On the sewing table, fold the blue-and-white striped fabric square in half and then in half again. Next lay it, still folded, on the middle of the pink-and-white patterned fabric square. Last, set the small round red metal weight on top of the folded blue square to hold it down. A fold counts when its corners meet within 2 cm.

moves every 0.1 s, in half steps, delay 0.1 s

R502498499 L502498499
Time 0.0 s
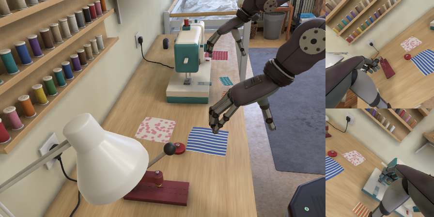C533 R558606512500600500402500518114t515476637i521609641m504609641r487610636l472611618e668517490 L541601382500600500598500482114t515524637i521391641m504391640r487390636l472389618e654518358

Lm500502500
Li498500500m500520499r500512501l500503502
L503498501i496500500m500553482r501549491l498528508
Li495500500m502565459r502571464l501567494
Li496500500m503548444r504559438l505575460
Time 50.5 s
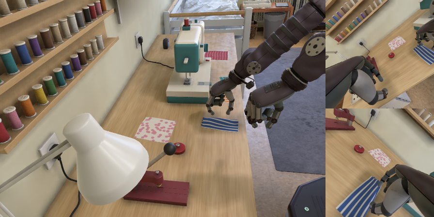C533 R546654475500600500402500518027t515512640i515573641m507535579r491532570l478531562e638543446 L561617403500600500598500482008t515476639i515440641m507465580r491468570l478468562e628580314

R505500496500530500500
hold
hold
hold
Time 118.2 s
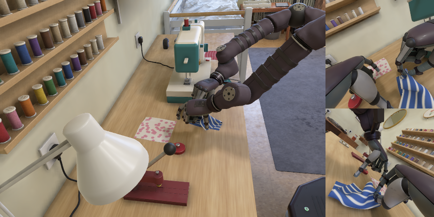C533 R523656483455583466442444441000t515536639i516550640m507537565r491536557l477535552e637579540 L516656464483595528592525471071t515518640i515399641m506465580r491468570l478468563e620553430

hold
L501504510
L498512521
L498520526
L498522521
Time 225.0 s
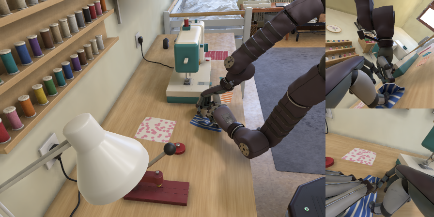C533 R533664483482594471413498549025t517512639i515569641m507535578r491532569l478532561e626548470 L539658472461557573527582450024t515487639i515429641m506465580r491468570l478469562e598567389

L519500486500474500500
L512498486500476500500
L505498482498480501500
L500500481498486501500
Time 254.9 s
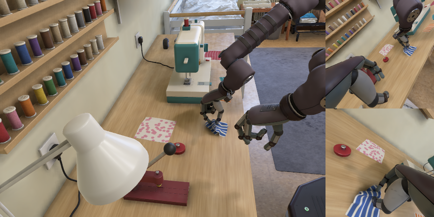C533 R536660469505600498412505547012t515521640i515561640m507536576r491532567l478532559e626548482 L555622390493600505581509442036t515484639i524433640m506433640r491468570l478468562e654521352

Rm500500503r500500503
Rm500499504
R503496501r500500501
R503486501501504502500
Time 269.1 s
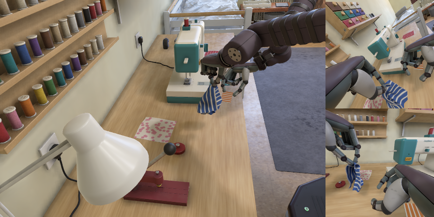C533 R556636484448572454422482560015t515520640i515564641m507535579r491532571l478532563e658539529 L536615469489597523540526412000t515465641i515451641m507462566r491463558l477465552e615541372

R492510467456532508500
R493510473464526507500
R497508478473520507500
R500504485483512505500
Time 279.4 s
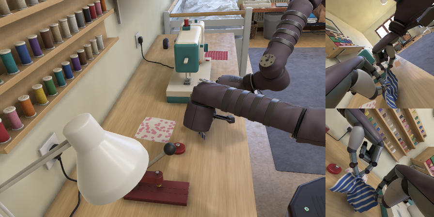C533 R540639466456584531417449521000t514535640i516545642m507538566r491536557l477535551e632542492 L531638447509587549485550415000t515465641i515451641m507462566r491463558l477465552e598590352

R572556477494500513500 L571554479488500502500e527494441
R569560478493500511500 L567558481488500502500e526494450
R563562480493498511500 L562558482488500502500
R555560482492500513500 L554556485486502502500
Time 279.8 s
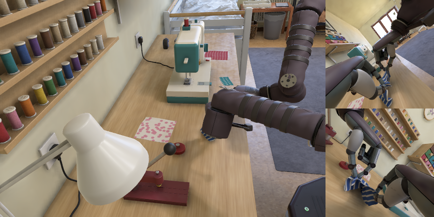C533 R552649461450582527421444524000t514535640i516545642m507538566r491536557l477535551e628546488 L543648443508590543484544411000t515465641i515451641m507462566r491463558l477465552e603588342

R546558487492500513500 L546554487486502502500
R539554490494500513500 L537550490486500502500
R529548493493500511500 L529544493489500504500
R520532496 L518528496492500502500
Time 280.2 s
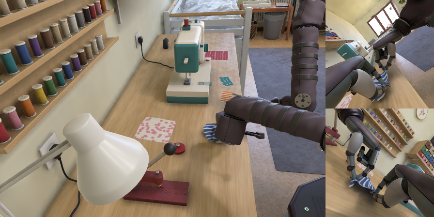C533 R559659459444579523425439526000t514535640i516545642m507538566r491536557l477535551e622554484 L550658440507593535484536408000t515465641i515451641m507462566r491463558l477465552e604586340

R510514499497500505500
hold
hold
R501498502500500500500
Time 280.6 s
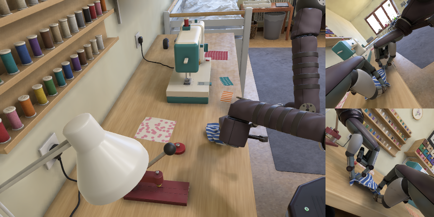C533 R561662458442578522427438527000t514535640i516545642m507538566r491536557l477535551e621556483 L551661439506594533483534407000t515465641i515451641m507462566r491463558l477465552e604586340

hold
hold
R503498501
L501498504
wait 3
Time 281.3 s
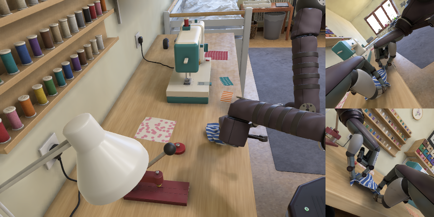C533 R561662458442578522427438527000t514535640i516545642m507538566r491536557l477535551e621556483 L551661440506594533483534407000t515465641i515451641m507462566r491463558l477465552e604586340

hold
L503496501t501490497i501509496m500501501r500501501l501500501
Lt500500498i500500498m500503504r500503505l501502505
L503494501t500511499i500488499m500501507r500501508
L502492499t500515500i500485500m500501508r500503510l501503508
L502490499t500515500i500486500r500502508l500502507
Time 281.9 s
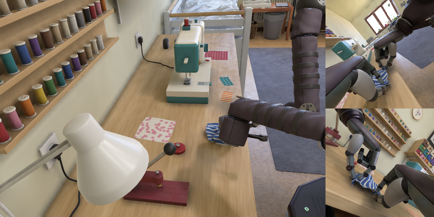C533 R561662458442578522427438527000t514535640i516545642m507538566r491536557l477535551e621556483 L551661440506594533483534407006t515474640i515441640m507464572r491466566l478467557e604586340

L503490501t500507500i500494500m500500507
L503488501m500500506
L503484501
L499474498
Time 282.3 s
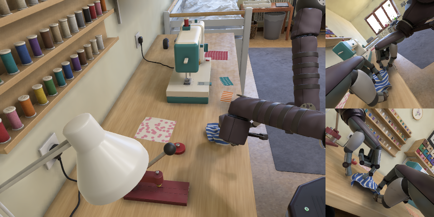C533 R561662458442578522427438527000t514535640i516545642m507538566r491536557l477535551e621556483 L551659440506594533483534407016t515481640i515435640m507465580r491468570l478468563e605585340

L499466496498498501500
L492466501496484499500
L487472511491466497500
L480478517486452496500
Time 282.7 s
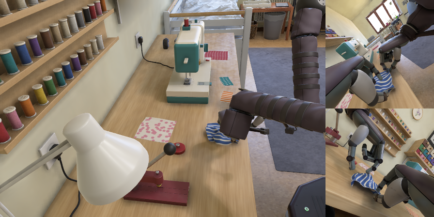C533 R561662458442578522427438527000t514535640i516545642m507538566r491536557l477535551e621556483 L550654440504595531491532405016t515481640i515435640m507465580r491468570l478468563e606578340

L477478520484442497500
L475480521484440497500
L473482521484438497500
L473488521484438497500
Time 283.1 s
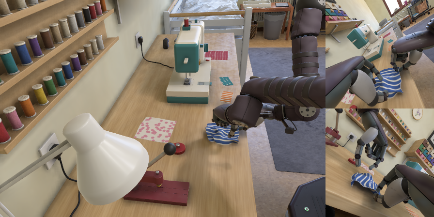C533 R561662458442578522427438527000t514535640i516545642m507538566r491536557l477535551e621556483 L545651443498598522526522406016t515481640i515435640m507465580r491468570l478468563e609560350

L473490519484440497500
L474492517484444497500
L476492516487448498500
L479494513487456500500
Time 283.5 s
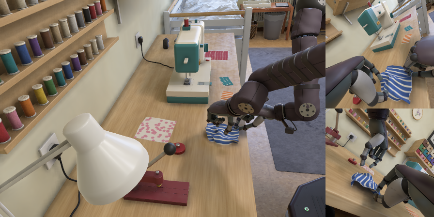C533 R561662458442578522427438527000t514535640i516545642m507538566r491536557l477535551e621556483 L540651445496599512557513419016t515481640i515435640m507465580r491468570l478468563e613543372

L482494510490464501500
L487494506492476501500
hold
hold
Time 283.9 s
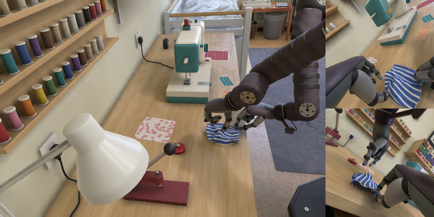C533 R561662458442578522427438527000t514535640i516545642m507538566r491536557l477535551e621556483 L537650446494600507570509429016t515481640i515435640m507465580r491468570l478468563e618537388

hold
hold
L504498501504508501500t500505500i500495500
R503496501t501505498i500495497m500499502r500499502l501499502 L506496500509518503500
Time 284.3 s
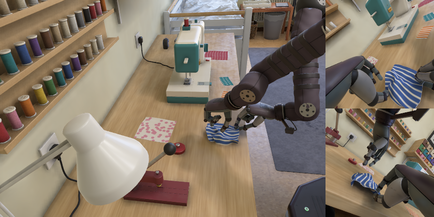C533 R561662458442578522427438527000t514535640i516545642m507538566r491536557l477535551e621556483 L538650447494600507569509428017t515482640i515434640m507465580r491468570l478468563e618537388

R502494499t501491499i499511499m499500505r500497507l501498505 L506494498516528503500
Rt501480499i500517498m499498507r500497508l501497510e501500508 L506490498520534504500
R504494499t501479500i499524500m499498511r500499507 L506488498523540505500e458584356
R506494500i499516500r500499507l500499506 L506488498527544506500e459610353
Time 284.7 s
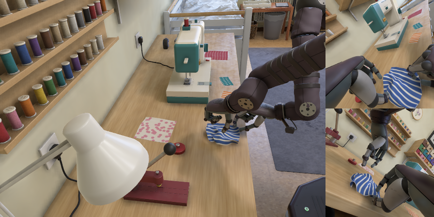C533 R561661458442578522427438527013t515520639i515562640m506535574r491533565l478532561e621556484 L539649447494598518554518418023t515486640i515430640m507465580r491468570l478468563e612546368

R510494497m500500506 L506488500530550507500
R515494495t500494500i500501500 L503492497533552506500
R521492493 L501494497533554506500
R525488492t500495500 L501500496535554505500
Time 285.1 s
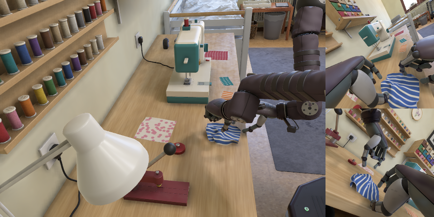C533 R563660457442578522427438527024t515514639i515570641m506535580r491532570l478532563e622555484 L540648448499593535526534410023t515486640i515430640m507465580r491468570l478468563e606570346

R526480496 L503506497535554505500
R524464503t500501500 L503514497533554506500
R516454512500494500500 L504518501532552507500
R499458515500478500500t500503500 L505520503529550505500
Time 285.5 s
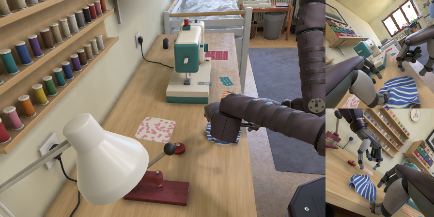C533 R567655457441578521426438526025t515512639i515570641m506535580r491532570l478532563e625550484 L540650449509585552496552415023t515486640i515430640m507465580r491468570l478468563e601596344

R481468519500460500500 L505520503527544504500
R469474521498448501500t500501500 L505518503522536503500
R465476522498440501500 L505514503515526501500
R464476520499436503500 L503506503509516501500
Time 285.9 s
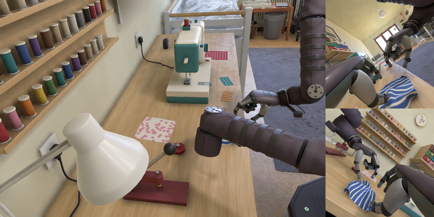C533 R562650459438578504422438506024t515514639i515570641m506535580r491532570l478532563e632542494 L541653449520577560476563427023t515486640i515430640m507465580r491468570l478468563e598609353

R462480520499434503500
R462484520499434503500
R461488523498434501500
R459494524498434501500
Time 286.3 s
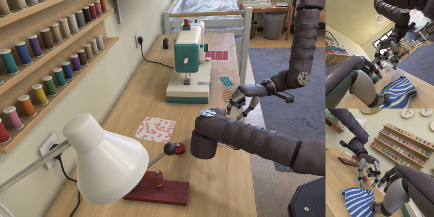C533 R555647461440577480427437476024t515514639i515570641m506535580r491532570l478532563e639540507 L541653449522576561473565428023t515486640i515430640m507465580r491468570l478468563e597610355

R459500524498436501500
R461506521499440503500
R462508519499442503500
R460514519499442503500e477574553
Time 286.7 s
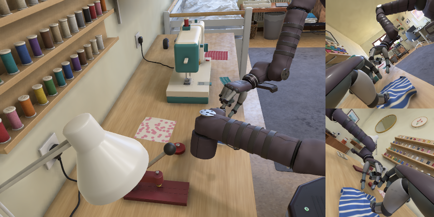C533 R548648463451577459441436451024t515514639i515570641m506535580r491532570l478532563e639547521 L541653449522576561473564428023t515486640i515430640m507465580r491468570l478468563e597610355

R460516519498442501500e462578533
R462520519498442501500e451582511
R465522515500444500500
R473522513500452500500
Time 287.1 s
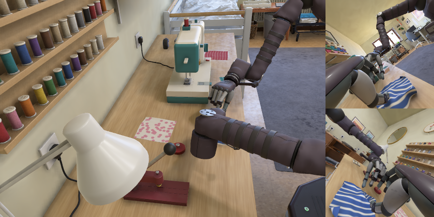C533 R541651465467577445461436434024t515514639i515570641m506535580r491532570l478532563e632560524 L541653450522577560473564428023t515486640i515430640m507465580r491468570l478468563e597610355

R478520509499462498500
R487526506499476498500 L504510499
R494534502 L504526501
R500536500 L503536501
